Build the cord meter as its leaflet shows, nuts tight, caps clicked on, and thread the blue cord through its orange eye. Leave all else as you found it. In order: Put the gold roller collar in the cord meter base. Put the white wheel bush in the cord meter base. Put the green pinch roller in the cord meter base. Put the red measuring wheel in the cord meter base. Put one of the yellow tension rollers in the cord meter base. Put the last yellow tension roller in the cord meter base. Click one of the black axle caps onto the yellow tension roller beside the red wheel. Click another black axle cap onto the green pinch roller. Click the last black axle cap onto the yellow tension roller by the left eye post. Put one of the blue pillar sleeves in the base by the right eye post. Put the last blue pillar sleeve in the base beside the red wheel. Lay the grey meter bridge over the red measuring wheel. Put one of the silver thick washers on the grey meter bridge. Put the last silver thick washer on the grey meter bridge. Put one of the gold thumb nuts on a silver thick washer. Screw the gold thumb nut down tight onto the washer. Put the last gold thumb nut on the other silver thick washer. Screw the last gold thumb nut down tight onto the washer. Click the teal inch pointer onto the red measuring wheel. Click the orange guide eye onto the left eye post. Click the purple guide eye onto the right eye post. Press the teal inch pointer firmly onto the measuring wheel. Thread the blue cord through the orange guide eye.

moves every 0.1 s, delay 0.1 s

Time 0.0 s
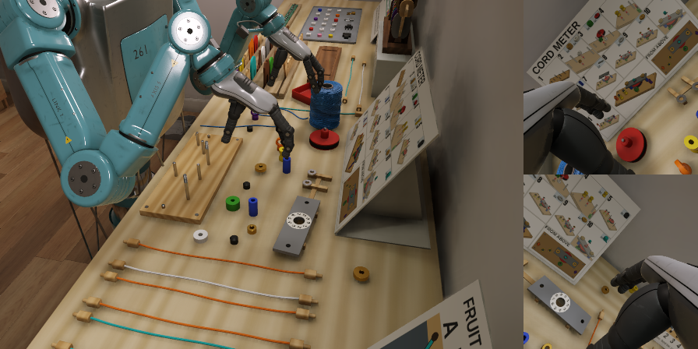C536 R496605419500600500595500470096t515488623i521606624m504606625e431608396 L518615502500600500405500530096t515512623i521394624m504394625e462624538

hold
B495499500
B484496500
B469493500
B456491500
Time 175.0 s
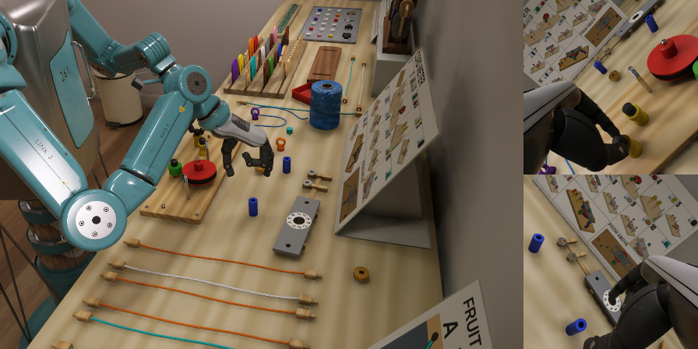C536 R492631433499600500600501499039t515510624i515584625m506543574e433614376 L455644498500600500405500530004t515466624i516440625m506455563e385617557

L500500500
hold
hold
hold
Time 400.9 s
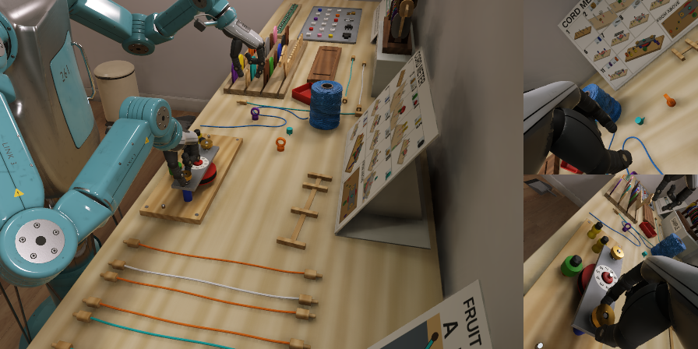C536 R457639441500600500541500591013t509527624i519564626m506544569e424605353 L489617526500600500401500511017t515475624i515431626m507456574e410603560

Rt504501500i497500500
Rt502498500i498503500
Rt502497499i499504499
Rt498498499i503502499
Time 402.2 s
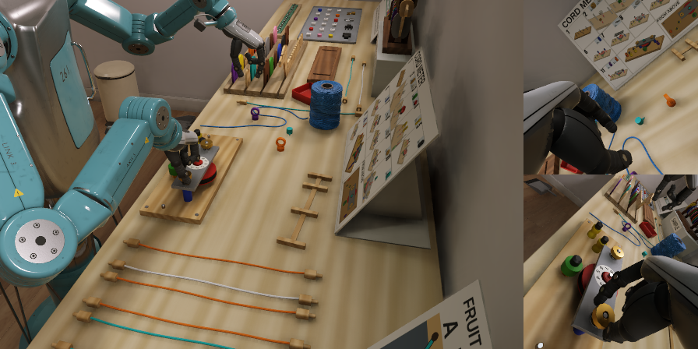C536 R456639441500600500541500591004t500533624i530559625m506544569e424605353 L489617526500600500401500511017t515475624i515431626m507456574e410603560

Rt511508499i493492496
Rt512508498i493492496
Rt513509498i493491496
Rt513510497i494490496
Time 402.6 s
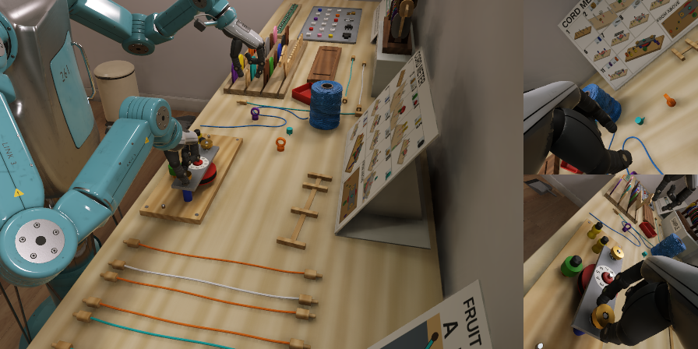C536 R456639441500600500541500591009t503530625i525562626m506544569e424605353 L489617526500600500401500511017t515475624i515431626m507456574e410603560

Rt512511497i495489496
Rt510512496i496488496
hold
Rt502498500i498502500
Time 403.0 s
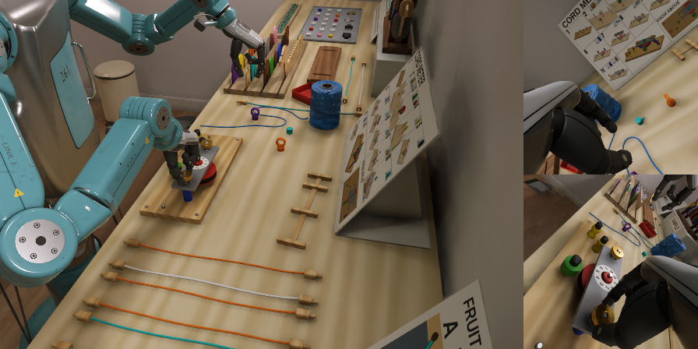C536 R457639441500600500541500591013t513527625i517565626m506544569e424605353 L489617526500600500401500511017t515475624i515431626m507456574e410603560

Rt500496500i500504500
Rt498496500i502504500
Rt493499500i507501500
Rt487503500i512497500
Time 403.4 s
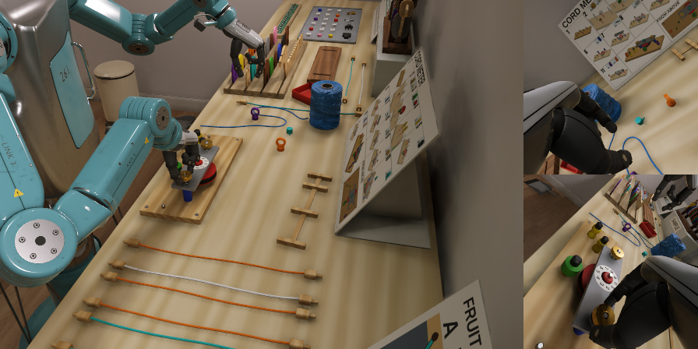C536 R456639441500600500541500591018t515523624i516568625m506544569e424605353 L489617526500600500401500511017t515475624i515431626m507456574e410603560

Rt485507500i514493500
Rt489508499i509492499
Rt498509500i502491499
Rt506511499i495489497
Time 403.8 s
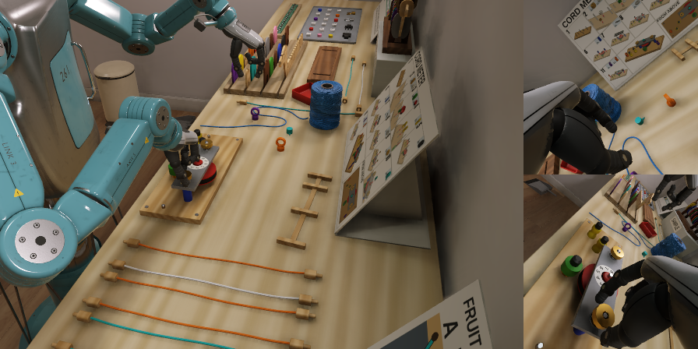C536 R456639441500600500541500591010t499528624i531562625m506544569e424605353 L489617526500600500401500511017t515475624i515431626m507456574e410603560

Rt510512499i493488497
Rt510507500i494492498
Rt511506499
Ri494492497
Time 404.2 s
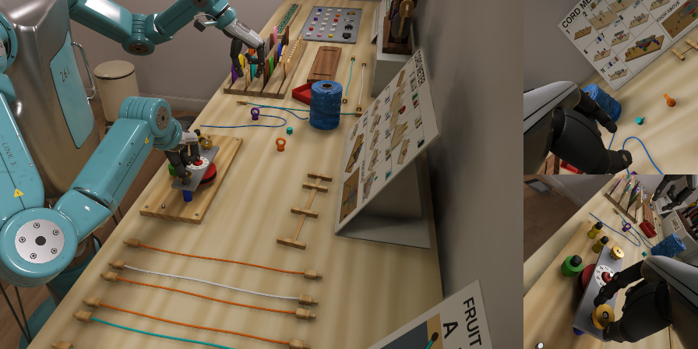C536 R456639441500600500541500591003t500533624i529558625m506544569e424605353 L489617526500600500401500511017t515475624i515431626m507456574e410603560

Rt511508498i494492496
Rt511508498i493492496
Rt512509497i494492496
Rt511510497i494491496
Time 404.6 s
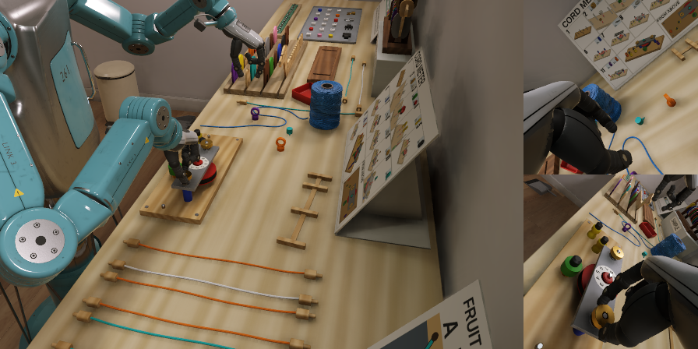C536 R456639441500600500541500591009t505529625i524562626m506544569e424605353 L489617526500600500401500511017t515475624i515431626m507456574e410603560

Rt510511497
Rt508512497i497489497
Rt503499500i497501500
Rt501496500i498504500
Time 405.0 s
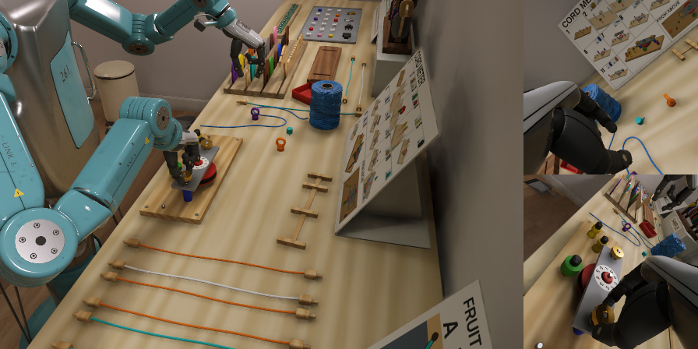C536 R457639441500600500541500591012t513527625i517564625m506544569e424605353 L489617526500600500401500511017t515475624i515431626m507456574e410603560

R500500500t500496500i500504500
Rt496498500i505502500
Rt490501500i511499500
Rt485505500i514495500
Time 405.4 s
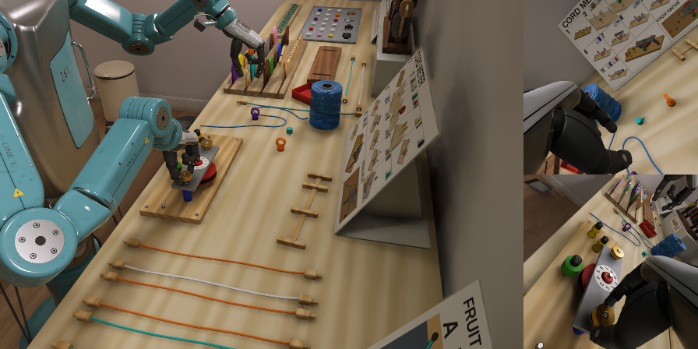C536 R456639441500600500541500591018t513523625i517568625m506544569e424605353 L489617526500600500401500511017t515475624i515431626m507456574e410603560

Rt487508499i512493499
Rt495509499i505492499
Rt504511499i498490498
Rt509512499i493488497
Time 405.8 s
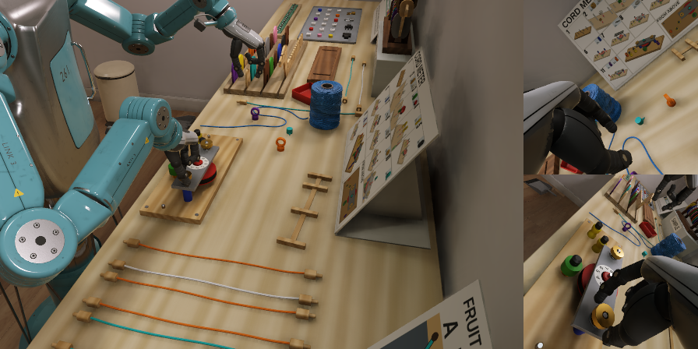C536 R457639441500600500541500591008t498530624i532561625m506544569e424605353 L489617526500600500401500511017t515475624i515431626m507456574e410603560

Rt510507500
Ri494492498
Rt510506499
Rt511507499i494492497
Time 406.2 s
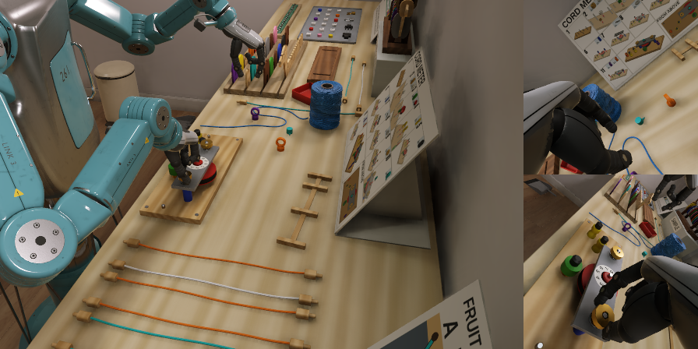C536 R457639441500600500541500591004t501533624i529559625m506544569e424605353 L489617526500600500401500511017t515475624i515431626m507456574e410603560

Rt511507498i493492496
Rt512508498i493492496
Rt512510497i493491496
Rt512511497
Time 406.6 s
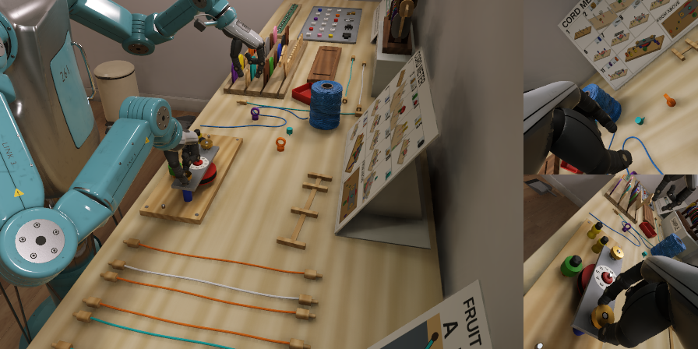C536 R456639441500600500541500591010t506529625i523562626m506544569e424605353 L489617526500600500401500511017t515475624i515431626m507456574e409603560

Ri496489497
Rt504500500i497500500
Rt502498499i498503499
Rt501496499i500504499
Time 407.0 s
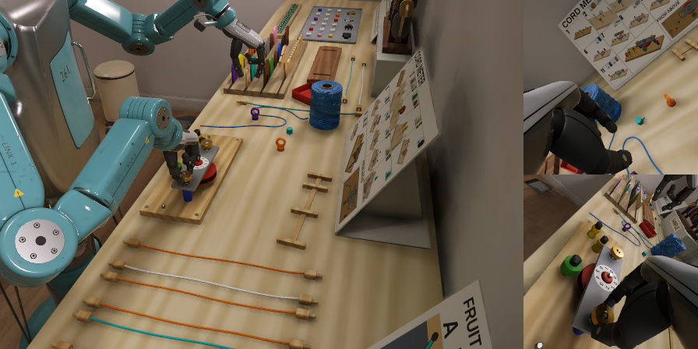C536 R457639441500600500541500591014t514526625i515565626m506544569e424605353 L489617526500600500401500511017t515475624i515431626m507456574e410603560

Rt498497500i502503500
Rt492500500i508500500
Rt486504500i513496500
Rt486508500i514493500
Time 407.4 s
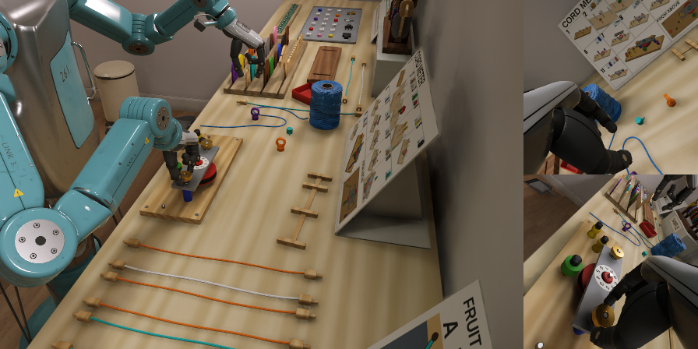C536 R456639441500600500541500591019t513523624i517569625m506544569e424605353 L489617526500600500401500511017t515475624i515431626m507456574e410603560

Rt491508500i508492500
Rt500510500i500491499
Rt507512499i494489497
Rt510512499i493488497
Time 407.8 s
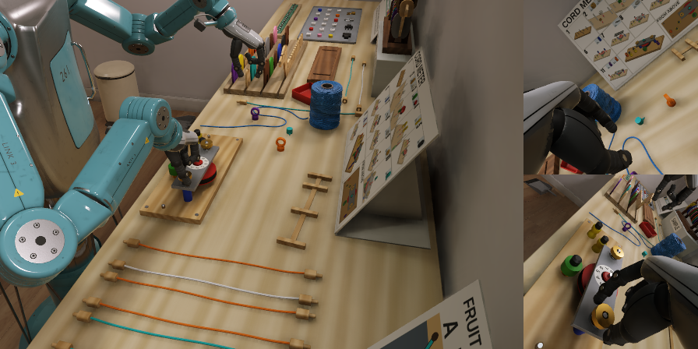C536 R457639441500600500541500591005t498532625i531559625m506544569e424605353 L489617526500600500401500511017t515475624i515431626m507456574e410603560

Rt511507499i495491497
Ri495492497
Rt511506499i494492497
Rt511507498i493492496
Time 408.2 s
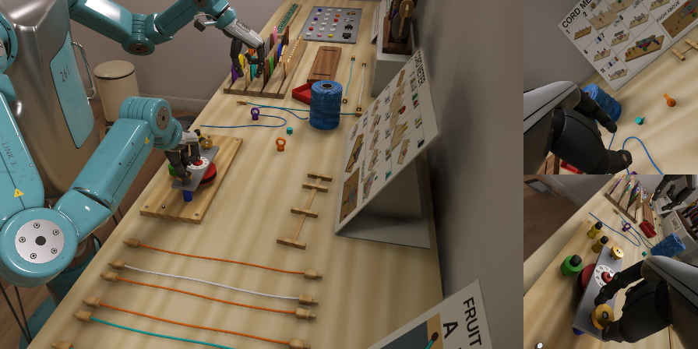C536 R457639441500600500541500591004t501532624i528559625m506544569e424605353 L489617526500600500401500511017t515475624i515431626m507456574e410603560

Rt512508498i493492496
Rt513509497i494491496
Rt512511497i494490496
Rt511512497
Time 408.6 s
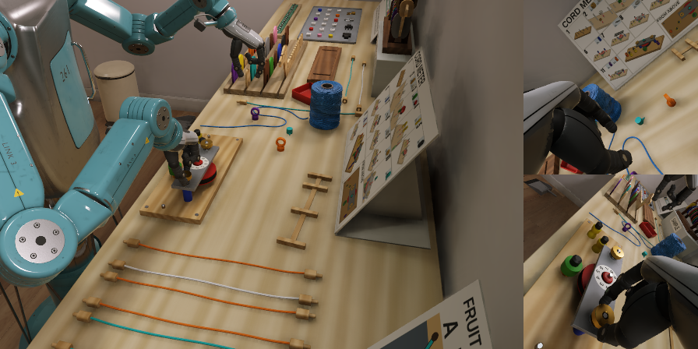C536 R457639441500600500541500591011t507528625i521563625m506544569e424605353 L489617526500600500401500511017t515475624i515431626m507456574e410603560

hold
Rt503499500i498501500
Rt502496499i499504500
Rt500497499i500504500
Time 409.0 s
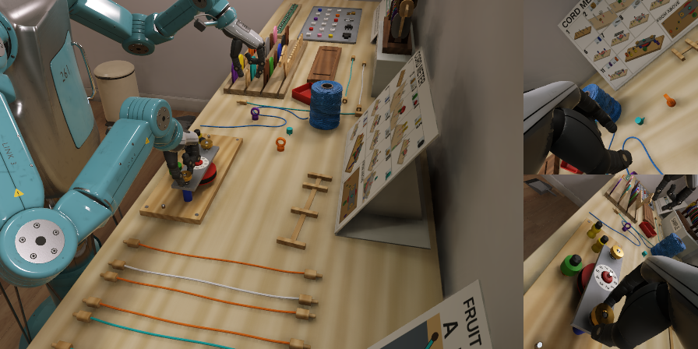C536 R457639441500600500541500591014t513526625i516565625m506544569e424605353 L489617526500600500401500511017t515475624i515431626m507456574e410603560

Rt495499500i505502500
Rt488502500i511498500
Rt485507500i514493500
Rt489509500i511492500
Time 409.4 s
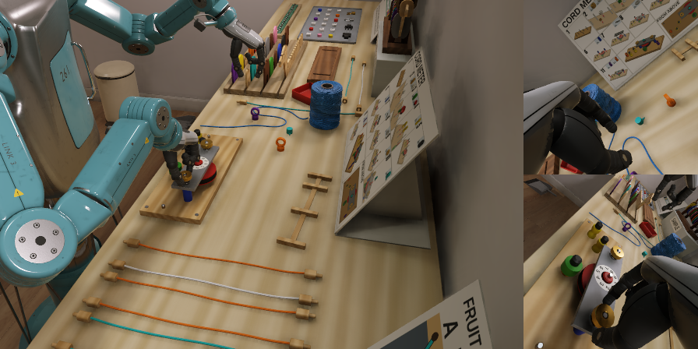C536 R456639441500600500541500591018t508523624i521568625m506544569e424605353 L489617526500600500401500511017t515475624i515431626m507456574e410603560

Rt497509500i504492499
Rt505511500i497490498
Rt509512499i493488497
Rt511508499i494490497
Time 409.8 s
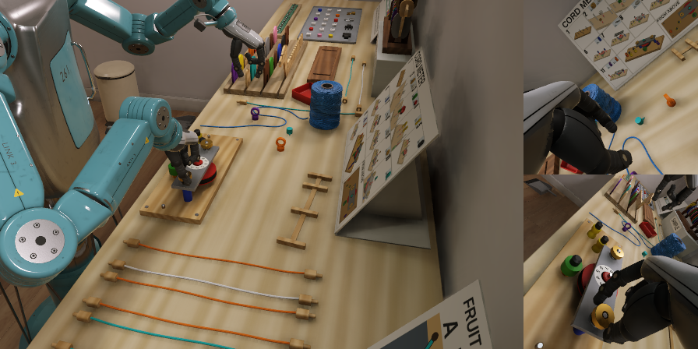C536 R457639441500600500541500591005t499532625i531560625m506544569e424605353 L489617526500600500401500511017t515475624i515431626m507456574e410603560

Ri494491497
Rt511507499i494492497
Rt511507498i493492496
Rt512508498i493492496
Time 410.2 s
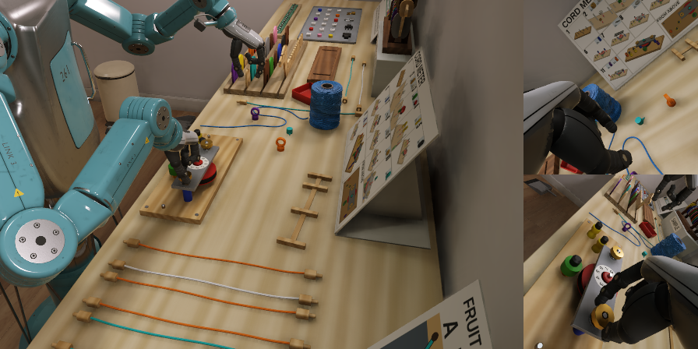C536 R457639441500600500541500591005t501532624i528559626m506544569e424605353 L489617526500600500401500511017t515475624i515431626m507456574e410603560

Rt513509497i494491496
Rt512510497i494490496
Rt512512497i495489496
hold
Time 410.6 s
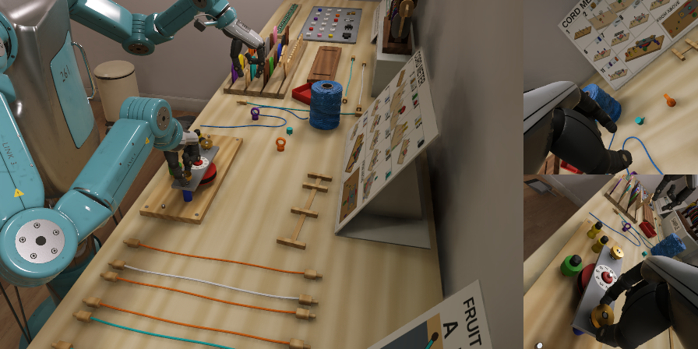C536 R457639441500600500541500591012t508527624i520564626m506544569e424605353 L489617526500600500401500511017t515475624i515431626m507456574e410603560

R499500500t504500500i497500500
Rt502497500i499503500
Rt501496500i500504500
Rt498498499i504502499
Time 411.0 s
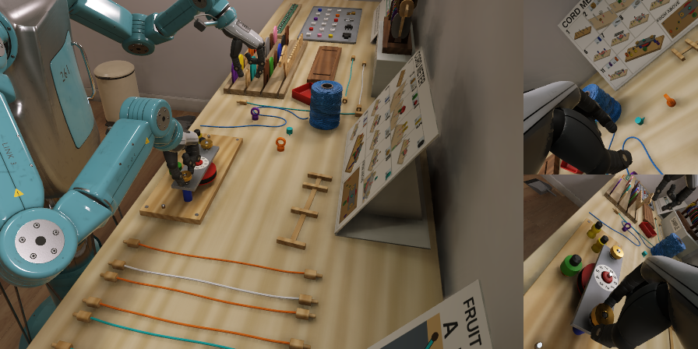C536 R457639441500600500541500591016t513525625i515567626m506544569e424605353 L489617526500600500401500511017t515475624i515431626m507456574e410603560

Rt491501500i509499500
Rt486505500i514495500
Rt486508500i513492500
Rt493509499i507492499
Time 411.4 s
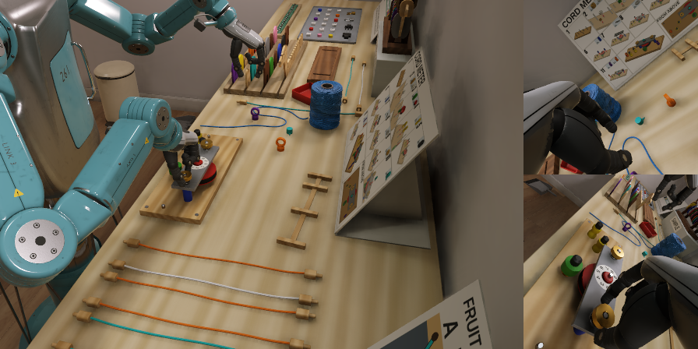C536 R456639441500600500541500591016t505524625i525567626m506544569e424605353 L489617526500600500401500511017t515475624i515431626m507456574e410603560

Rt502510499i499491498
Rt508511499i493489497
Rt510511499i493489497
Rt511507500i494491498
